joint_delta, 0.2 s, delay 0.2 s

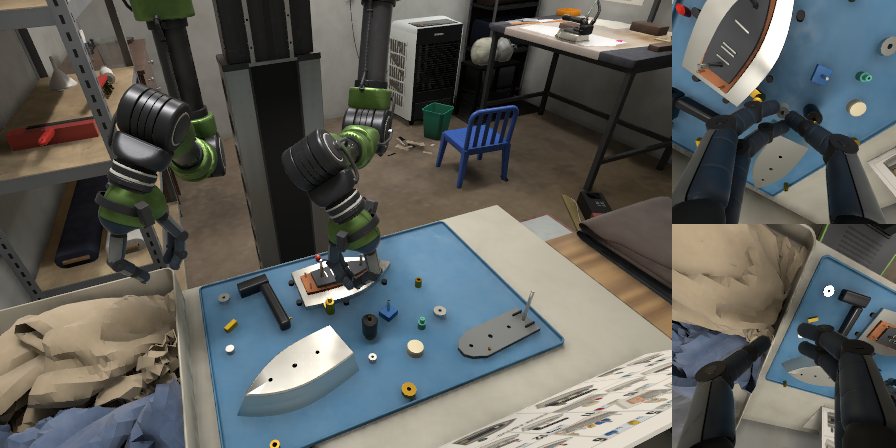R joints 9 -3 134 -32 -102 -141, 413 -331 992, 0 0 -100, -46 89 0, 29, tips 0 -24 145, 12 23 147, -12 23 147. L joints -39 13 99 -37 -100 -115, 483 -22 906, -5 -1 -100, 80 60 -4, 0, tips 0 9 144, 12 -13 146, -12 0 144. Torso joints 654. Base. Camera 975 -220 1419, -76 26 -59, 36 93 -4

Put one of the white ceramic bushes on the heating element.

R500500500500500500501t500500500i500500499m500500499 L367438588508481465500t500494498i500510497m500503498 B500500500
